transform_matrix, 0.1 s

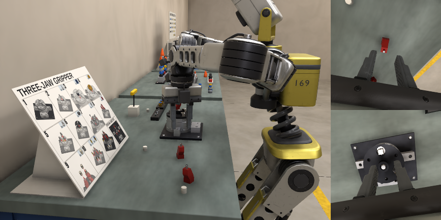R 350 -21 985, 17 0 -99, 4 -100 1, 32. L 315 237 970, 0 0 -100, -95 -30 0, 36. Base. Camera 242 1135 1257, 13 -96 -26, -99 -13 0
right matrix: 0.985 0.037 0.166 0.350 0.038 -0.999 0.001 -0.021 0.166 0.005 -0.986 0.985; gripper: 0.032
left matrix: 0.301 -0.954 0.000 0.315 -0.954 -0.301 -0.003 0.237 0.003 0.001 -1.000 0.970; gripper: 0.036
base: 0.000 0.000 0.000

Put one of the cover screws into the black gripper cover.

right matrix: 0.974 0.176 0.141 0.356 0.176 -0.984 0.014 -0.030 0.141 0.011 -0.990 0.992
left matrix: 0.301 -0.953 0.000 0.315 -0.953 -0.301 -0.003 0.237 0.003 0.001 -1.000 0.970
